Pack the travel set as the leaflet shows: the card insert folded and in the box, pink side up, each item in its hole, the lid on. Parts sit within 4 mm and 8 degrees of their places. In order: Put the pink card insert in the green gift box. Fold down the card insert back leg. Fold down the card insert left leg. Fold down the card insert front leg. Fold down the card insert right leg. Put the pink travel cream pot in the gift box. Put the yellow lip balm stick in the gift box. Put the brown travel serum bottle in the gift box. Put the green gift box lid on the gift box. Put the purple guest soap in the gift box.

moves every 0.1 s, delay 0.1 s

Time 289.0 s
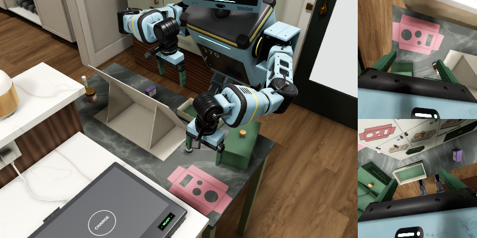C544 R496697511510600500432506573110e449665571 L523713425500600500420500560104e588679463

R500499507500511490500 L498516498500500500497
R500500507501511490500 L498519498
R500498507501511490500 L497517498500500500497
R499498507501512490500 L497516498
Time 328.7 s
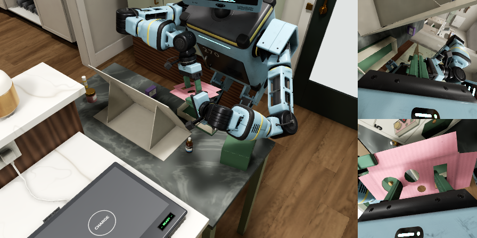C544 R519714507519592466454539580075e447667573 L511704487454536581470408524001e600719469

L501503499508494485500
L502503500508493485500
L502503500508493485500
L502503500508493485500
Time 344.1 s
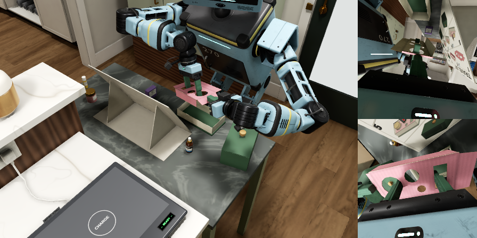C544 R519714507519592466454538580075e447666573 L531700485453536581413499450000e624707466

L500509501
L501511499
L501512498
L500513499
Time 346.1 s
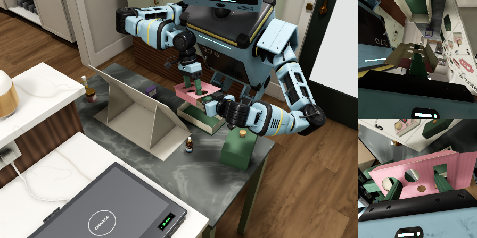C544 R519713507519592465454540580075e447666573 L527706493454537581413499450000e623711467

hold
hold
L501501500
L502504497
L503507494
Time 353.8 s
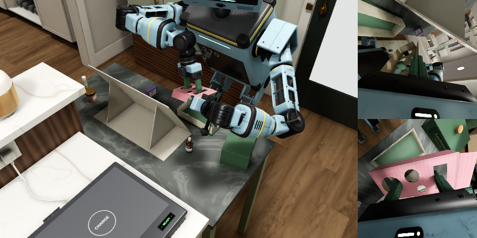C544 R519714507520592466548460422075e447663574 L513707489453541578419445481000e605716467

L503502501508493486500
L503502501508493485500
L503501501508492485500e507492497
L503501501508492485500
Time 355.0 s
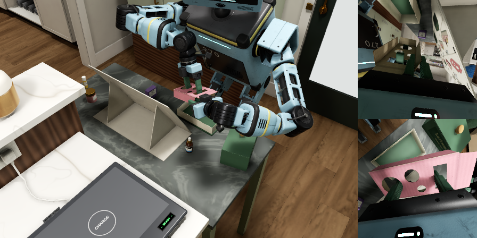C544 R519714507519592466548461421075e447663574 L516708490453542578414497450014e611712466

L503504500501499498500
L504506500501499497500
L505507500501499498500
L506505500
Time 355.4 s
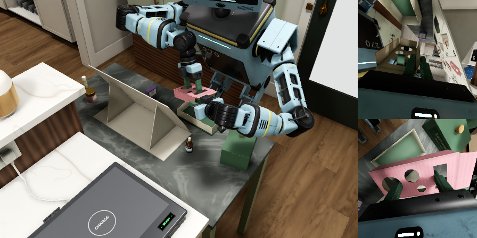C544 R519714507519592467548461421075e448663573 L517710490453542578414499449014e612712466

L508503502
L508501504
L508499506
L507497506
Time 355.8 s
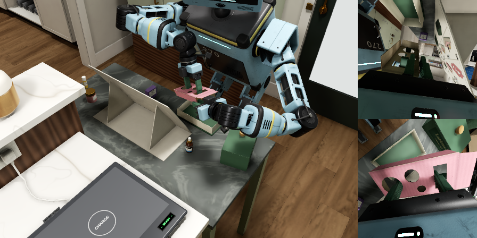C544 R519714507519592467548461421075e448663573 L520711491453542578415500448015e616713467

L506495506
L504494506
L503494505
L502494504
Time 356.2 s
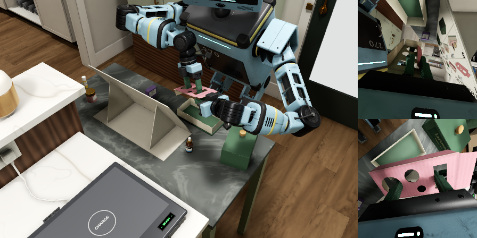C544 R519714507519592466548461422075e447663574 L522709494453542578414500448015e618712467

L501495503
L501495503
L500496502
L500497501
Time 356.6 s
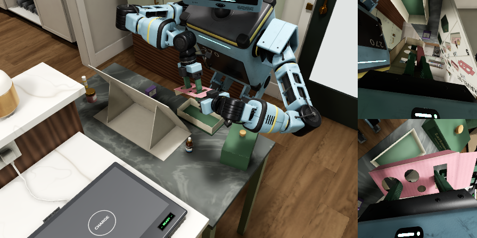C544 R519713507519592465548461422075e447663574 L522707495453542578414500448015e619712467

L500497501
L500497501
hold
hold
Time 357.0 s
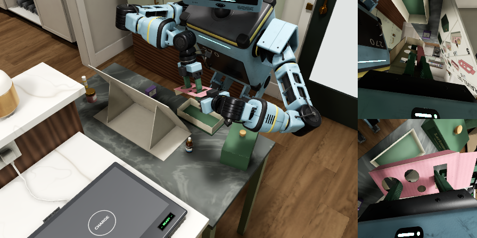C544 R519713507519592465548460422075e447663574 L522706495453542578414500448015e618711467

hold
L500501500
L500504498
L499507496
L497509494
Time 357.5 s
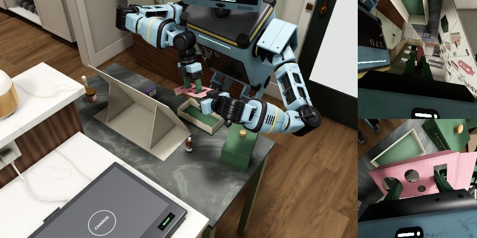C544 R518713507519592466548461421075e447663574 L522708495453542578414500448014e619712467

L495509492
L492507492
L491504493
L491501494
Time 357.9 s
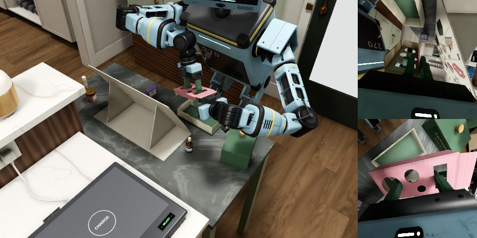C544 R518714507519592466548461421075e447663574 L520711491453542578414500448014e616713467

L492497493
L494494491
L501492486
L508490482500500500495
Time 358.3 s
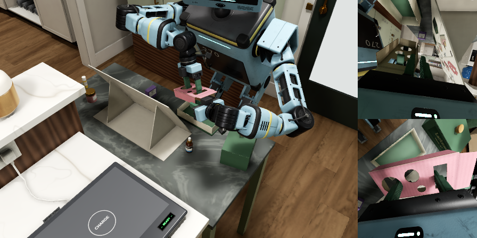C544 R518714507519592466548461421075e447663574 L517709488453542578414500449014e612713466

L510489478
L510488477500500500494
L508489481
L506489486500500500495
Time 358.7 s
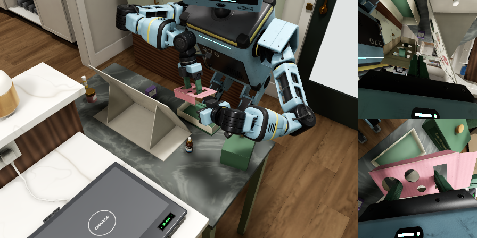C544 R519714507519592466548461421075e447663574 L521704478453542578414500448002e613709465

L505488497
L505485508
L506482514
L508481517
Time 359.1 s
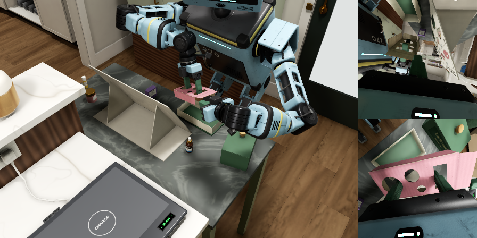C544 R519714507519592466548461421075e447663574 L524698478453542578414500449000e613707465

L510484519e513493499
L511490520
L509497517
L506503513
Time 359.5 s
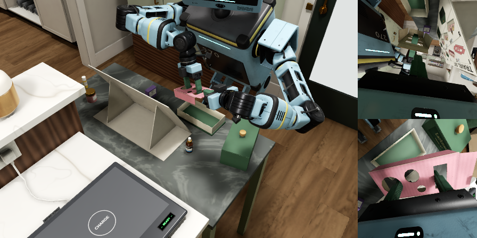C544 R519714507519592466548461421075e447663574 L528693487453542578414500449000e618704464

L504507507
L503507502
L503506499
L502506498
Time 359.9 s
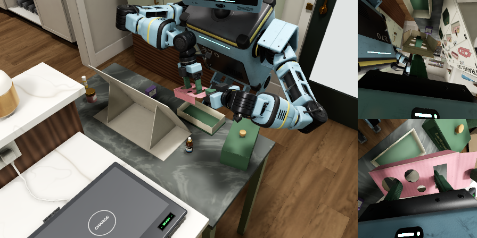C544 R519714507519592466548461421075e447663574 L530695489453542578414500449000e622706465

L501506498
L500507498
L500508499
L500509500
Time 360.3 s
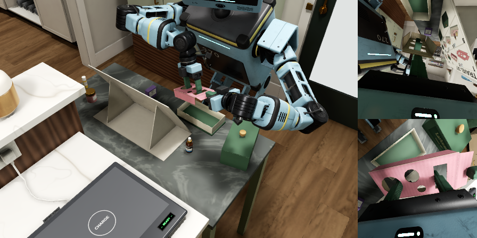C544 R519714507519592466548462421075e448663573 L530698488453542578414500449000e623707466

L499508502
L499508502
L500509501
L501512498
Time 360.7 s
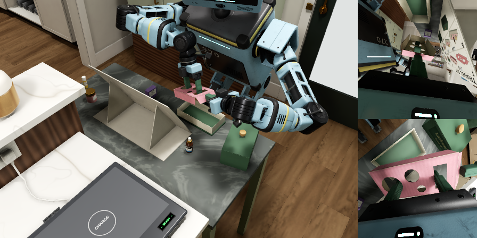C544 R519714507519592466548462421075e448663573 L530701489453542578414500449000e623708466

L502513497
L501512498
L499510501
L497508504
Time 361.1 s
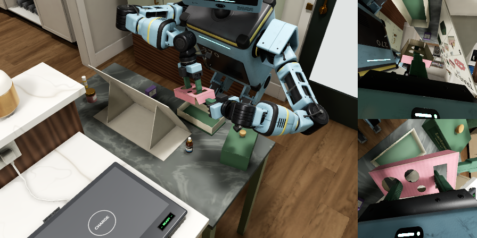C544 R519714507519592466548461421075e448663573 L530707488453542578414500449000e625710467

L496506507
L495504509
L495501510
L495499510
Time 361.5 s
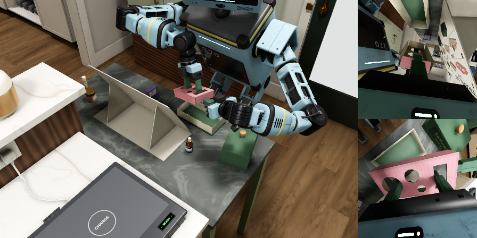C544 R519714507519592466548461421075e447663574 L528709492453542578414500449000e624712468

L495497508
L496497507
L497496506
L497496504
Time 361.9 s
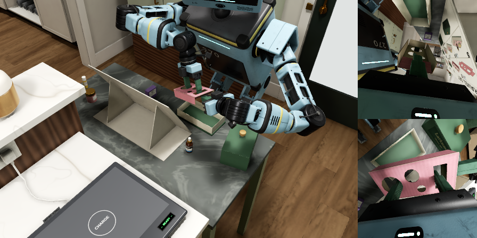C544 R519714507519592466548461421075e447663574 L526708495453542578414500449000e623712467

L497496503
L498496502
L499496502
hold
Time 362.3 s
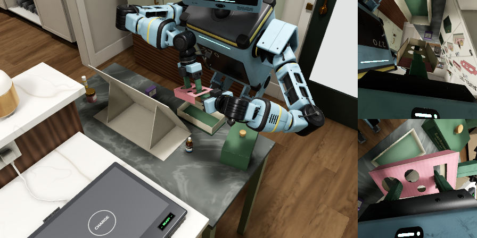C544 R518713507519592465548460421075e447663574 L526706496453542578414500449000e622711467

L499497502
hold
hold
hold
L501501500
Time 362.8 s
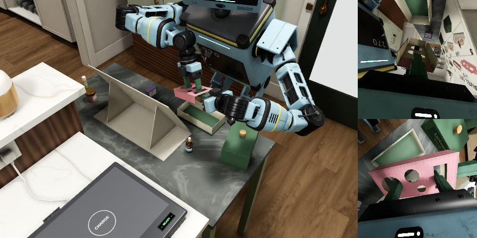C544 R518713507520592465548460422075e447663574 L525706496453542578414500448000e621711467

L502504497
L504506494
L505507491
L506505489
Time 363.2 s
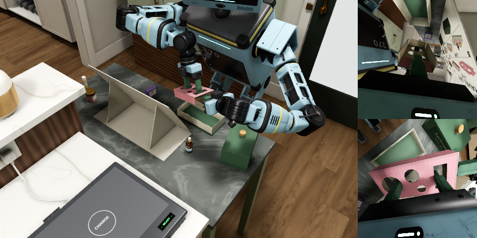C544 R519714507519592466548461421075e447663574 L527708494453542578414500449000e622712467

L507502488
L507498489
L506496489
L507492488
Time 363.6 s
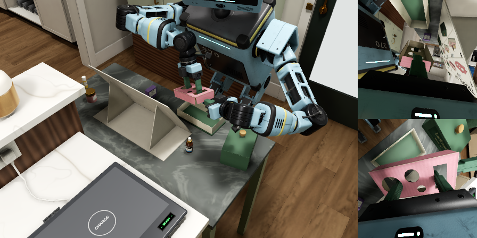C544 R519714507519592466548461421075e447663574 L530708489453542578414500449000e625711468

R500500500500499500500 L508488487500500500514
R500500500499495502500 L507488488500500500508
R500500500498489504500e500497501 L505489490500500500516
R500500500496481507500 L506488490
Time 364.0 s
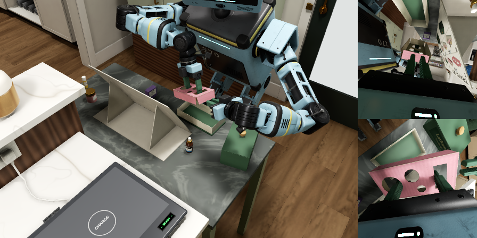C544 R519714507519592466553461424075e447663574 L533704484453542578414500448007e625709467

R500500500494473510500 L508484486500500500516
R500500500493465513500 L511479482
R500500500492459515500 L512476480500500500510
R500500500491455517500 L511477481e499485496
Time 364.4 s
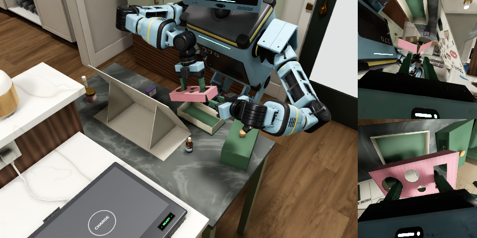C544 R519714507519592466590470468075e447664573 L537694476453542578414500448040e625704466

R500500500490453517500e500500500 L509481484500500500505
R500500500490452518500 L507486489
R500500500490452518500 L504490492
R500501500490451518500 L502495496
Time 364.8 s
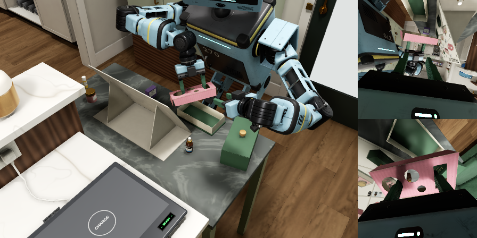C544 R519714507519592466595492531075e447664573 L541688471453542578414500448045e625700465

R500500500490451518500
R500499500490452518500e500500500
R500500500490452518500
R500500500491453517500
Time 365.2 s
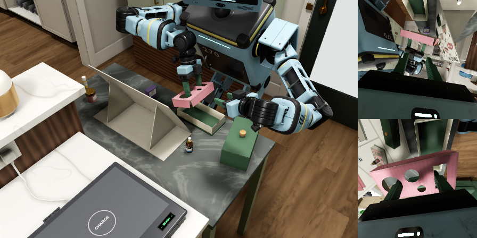C544 R519713507519592466548522585075e447665573 L541687470453541578414500448045e624699465

R500500500492456516500
R500500500492461514500
R500500500493467512500e501498500
R500500500494473511500 L500500500
